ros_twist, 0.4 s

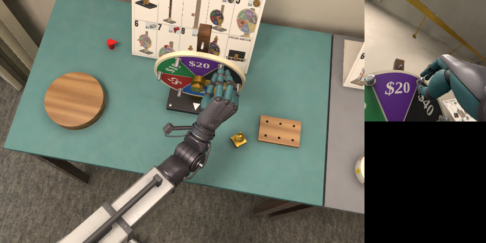R 720 -389 322, 100 -1 6, -6 -50 86, 22, tips 15 29 122, 24 65 123, 7 65 123, -8 31 78, -18 33 70. Base. Camera 315 -360 1131, 31 5 -95, 16 -99 0

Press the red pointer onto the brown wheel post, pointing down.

twist: {linear: {x: -0.059, y: 0.159, z: 0.079}, angular: {x: -0.14, y: 0.42, z: -0.02}}
gripper: {position: 0.041}
thumb: {thumb_x: 0.000, thumb_y: -0.014, thumb_z: 0.000}
index: {index_x: 0.000, index_y: 0.014, index_z: 0.000}
middle: {middle_x: 0.000, middle_y: 0.019, middle_z: 0.000}
ring: {ring_x: 0.000, ring_y: 0.000, ring_z: 0.000}
little: {little_x: 0.000, little_y: 0.000, little_z: 0.000}
cmd_vel: {linear: {x: 0.000, y: 0.000}, angular: {z: 0.000}}
